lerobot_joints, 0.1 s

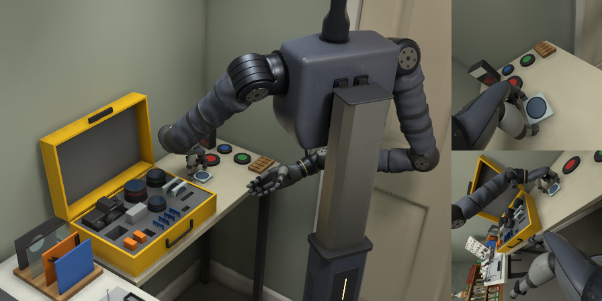R joints -18 20 -45 105 73 -37 27, 174 112 161, -51 86 -9, 78 42 -46, 96, tips 15 -12 123, 21 106 124, 4 106 125, -13 107 122, -28 104 102. L joints 31 28 -47 50 90 -51 -66, 518 209 15, -15 -9 -98, -53 85 0, 35, tips 15 -11 124, 16 -78 125, 6 -44 72, -10 -40 64, -21 -39 58. Torso joints 880. Base. Camera -1264 837 1290, 79 -32 -53, -36 -93 3
{"right_j1.pos": -18.2, "right_j2.pos": 20.1, "right_j3.pos": -44.8, "right_j4.pos": 105.0, "right_j5.pos": 72.6, "right_j6.pos": -37.3, "right_j7.pos": 26.9, "right_grip.pos": 100, "right_thumb_x.pos": 15.0, "right_thumb_y.pos": -12.0, "right_thumb_z.pos": 123.1, "right_index_x.pos": 21.1, "right_index_y.pos": 105.7, "right_index_z.pos": 124.2, "right_middle_x.pos": 4.0, "right_middle_y.pos": 106.2, "right_middle_z.pos": 125.3, "right_ring_x.pos": -12.5, "right_ring_y.pos": 106.7, "right_ring_z.pos": 121.6, "right_little_x.pos": -28.1, "right_little_y.pos": 104.4, "right_little_z.pos": 102.2, "left_j1.pos": 31.1, "left_j2.pos": 28.2, "left_j3.pos": -46.9, "left_j4.pos": 50.3, "left_j5.pos": 89.6, "left_j6.pos": -50.8, "left_j7.pos": -66.3, "left_grip.pos": 37, "left_thumb_x.pos": 15.3, "left_thumb_y.pos": -10.6, "left_thumb_z.pos": 124.5, "left_index_x.pos": 15.5, "left_index_y.pos": -77.8, "left_index_z.pos": 125.3, "left_middle_x.pos": 6.2, "left_middle_y.pos": -43.8, "left_middle_z.pos": 72.0, "left_ring_x.pos": -9.8, "left_ring_y.pos": -40.2, "left_ring_z.pos": 64.2, "left_little_x.pos": -21.1, "left_little_y.pos": -39.1, "left_little_z.pos": 58.3, "t1.pos": 879.7, "forward.pos": 0.0, "left.pos": 0.0, "turn_left.pos": 0.0}

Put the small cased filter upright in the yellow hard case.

{"right_j1.pos": -18.2, "right_j2.pos": 20.1, "right_j3.pos": -44.8, "right_j4.pos": 105.0, "right_j5.pos": 72.5, "right_j6.pos": -37.3, "right_j7.pos": 27.0, "right_grip.pos": 100, "right_thumb_x.pos": 14.9, "right_thumb_y.pos": -11.9, "right_thumb_z.pos": 123.1, "right_index_x.pos": 21.1, "right_index_y.pos": 105.6, "right_index_z.pos": 124.3, "right_middle_x.pos": 3.9, "right_middle_y.pos": 106.2, "right_middle_z.pos": 125.3, "right_ring_x.pos": -12.6, "right_ring_y.pos": 106.7, "right_ring_z.pos": 121.6, "right_little_x.pos": -28.2, "right_little_y.pos": 104.3, "right_little_z.pos": 102.2, "left_j1.pos": 30.7, "left_j2.pos": 29.2, "left_j3.pos": -47.1, "left_j4.pos": 52.5, "left_j5.pos": 88.9, "left_j6.pos": -50.4, "left_j7.pos": -64.8, "left_grip.pos": 20, "left_thumb_x.pos": 17.3, "left_thumb_y.pos": -45.6, "left_thumb_z.pos": 116.5, "left_index_x.pos": 18.5, "left_index_y.pos": -46.8, "left_index_z.pos": 116.3, "left_middle_x.pos": 6.2, "left_middle_y.pos": -43.8, "left_middle_z.pos": 69.0, "left_ring_x.pos": -9.8, "left_ring_y.pos": -40.2, "left_ring_z.pos": 61.2, "left_little_x.pos": -20.1, "left_little_y.pos": -39.1, "left_little_z.pos": 55.3, "t1.pos": 879.7, "forward.pos": 0.1, "left.pos": 0.1, "turn_left.pos": 0.0}
